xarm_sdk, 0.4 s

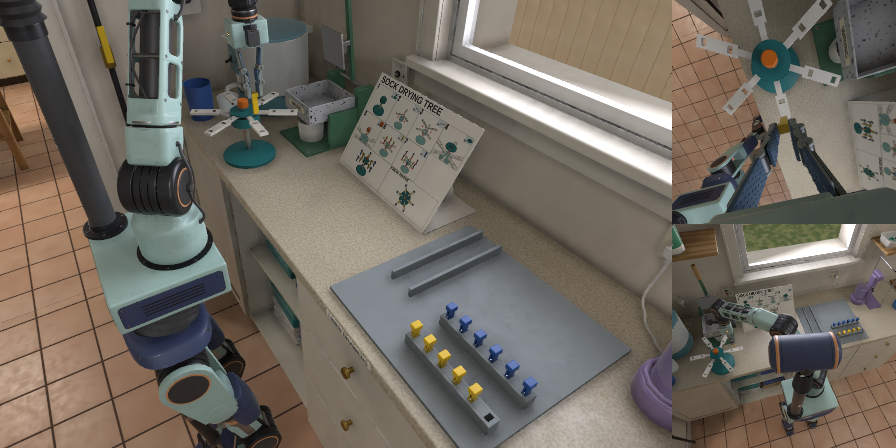R 381 389 274, 0 0 -100, 100 -3 0, 19. Base. Camera -54 -780 793, 40 67 -63, 86 -51 0
arm.set_servo_cartesian([381.2, 388.7, 273.9, -179.9, 0.1, 88.5])
arm.set_gripper_position(116)
base.move(0.0, 0.0, 0.0)

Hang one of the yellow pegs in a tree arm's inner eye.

arm.set_servo_cartesian([381.2, 414.9, 253.2, -180.0, -0.2, 88.5])
arm.set_gripper_position(2)
base.move(0.1, -0.1, 0.0)
